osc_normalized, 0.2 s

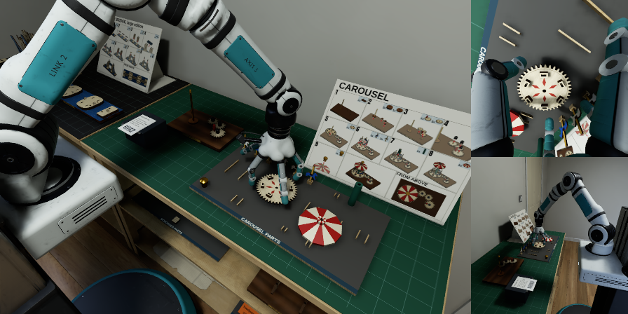R 518 -301 69, 0 1 -100, 91 -42 -1, 123, tips 0 -70 147, 113 -37 129, 41 56 147, -41 56 147, -113 -37 129. Base. Camera -31 -570 644, 61 45 -65, 60 -80 1

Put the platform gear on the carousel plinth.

[-0.015, -0.103, -0.078, -0.004, -0.001, -0.005, -0.74, 0.000, -0.015, 0.000, 0.000, 0.000, 0.000, 0.007, 0.009, 0.000, -0.010, 0.014, 0.000, 0.000, 0.000, 0.000, 0.000, 0.000, 0.000]
